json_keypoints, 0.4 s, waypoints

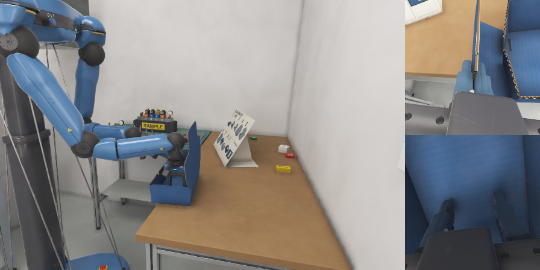R 527 13 24, -1 25 -97, 100 -7 -3, 57. L 475 188 89, 84 15 -51, -8 -92 -39, 6. Base. Camera 706 -943 507, -8 96 -25, 100 9 3
{"right": {"points": [528.6, -16.5, 140.0, 489.1, 16.1, 24.9, 565.5, 10.8, 22.7]}, "left": {"points": [373.5, 170.3, 150.8, 473.7, 176.2, 83.9, 475.8, 200.3, 94.2]}, "base": [0.0, 0.0, 0.000]}

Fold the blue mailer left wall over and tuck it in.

{"right": {"points": [526.3, -30.1, 131.6, 489.9, 1.5, 15.2, 566.1, -3.7, 15.1]}, "left": {"points": [373.8, 170.4, 150.7, 474.2, 179.2, 84.7, 475.7, 197.7, 92.7]}, "base": [0.1, 0.0, 0.000]}
